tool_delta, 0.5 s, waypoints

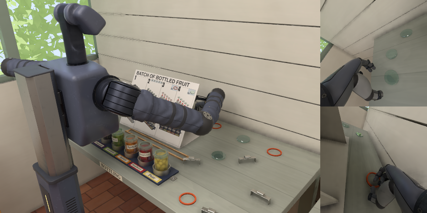R 157 693 1395, -23 97 5, -23 -10 97, 6, tips 17 32 106, 18 62 107, 6 43 74, -9 41 66, -22 39 59. L -410 608 1596, 0 100 0, -36 0 -93, 67, tips 15 -6 124, 24 -87 125, 7 -87 125, -10 -40 66, -21 -39 60. Base. Camera 700, -2 40 92, 100 6 0

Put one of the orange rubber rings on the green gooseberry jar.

R497498515500500500501t500499500i499500500m501500500l500500500 L500500500500500500501t500500500i500500500m500500500l500500500 B500500500
